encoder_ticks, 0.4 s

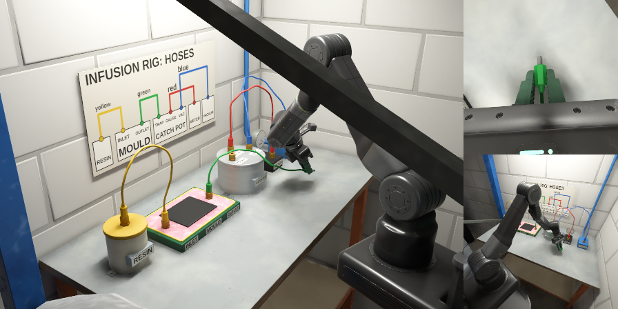R joints 2 54 86 -38 52 -54, 582 -177 58, -9 -48 -87, -98 19 0, 17. Torso joints 483. Base. Camera -465 939 782, 74 -54 -40, -60 -80 -1
2069,2665,3024,1613,2637,1439,17,483,0,0,2048

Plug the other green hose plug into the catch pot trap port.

2079,2577,2924,1874,2743,1289,0,483,0,0,2048
